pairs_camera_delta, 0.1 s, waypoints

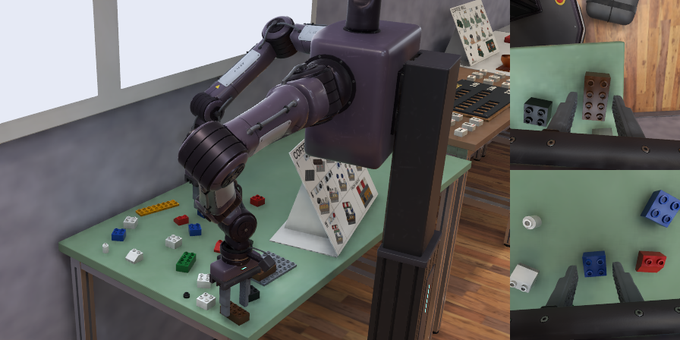R -142 91 1968, -4 91 40, -74 24 -62, 45. L -45 299 1530, -3 91 40, -71 26 -65, 45. Base. Camera 917, 4 -92 -40

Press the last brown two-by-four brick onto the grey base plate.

R: position x=+0 y=+0 z=+0 | L: position x=+0 y=+8 z=+3 rotation rx=-0.4 ry=-0.2 rz=+0.3 grip=-45 | base forward=+0 left=+0 turn_left=+0.0
